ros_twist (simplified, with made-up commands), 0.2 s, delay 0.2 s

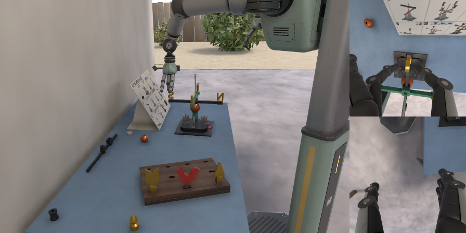R 460 -373 433, 0 0 -100, 76 65 0, 126, tips 0 -75 145, 23 74 147, 0 74 147, -23 74 147. L 643 158 224, -6 7 -100, 60 -79 -9, 35, tips 0 27 145, 23 -102 129, 0 -25 146, -23 -103 129. Base. Camera -440 1050 609, 71 -60 -36, -65 -76 -2

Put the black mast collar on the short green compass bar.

right_twist: {linear: {x: 0.000, y: 0.000, z: 0.000}, angular: {x: 0.00, y: 0.00, z: 0.00}}
right_gripper: {position: 0.126}
right_thumb: {thumb_x: 0.000, thumb_y: 0.000, thumb_z: 0.000}
right_index: {index_x: 0.000, index_y: 0.000, index_z: 0.000}
right_middle: {middle_x: 0.000, middle_y: 0.000, middle_z: 0.000}
right_ring: {ring_x: 0.000, ring_y: 0.000, ring_z: 0.000}
left_twist: {linear: {x: -0.064, y: 0.147, z: 0.070}, angular: {x: 0.09, y: -0.15, z: 0.08}}
left_gripper: {position: 0.039}
left_thumb: {thumb_x: 0.000, thumb_y: 0.008, thumb_z: 0.000}
left_index: {index_x: 0.000, index_y: 0.000, index_z: 0.000}
left_middle: {middle_x: 0.000, middle_y: 0.000, middle_z: 0.000}
left_ring: {ring_x: 0.000, ring_y: 0.000, ring_z: 0.000}
cmd_vel: {linear: {x: 0.000, y: 0.000}, angular: {z: 0.00}}
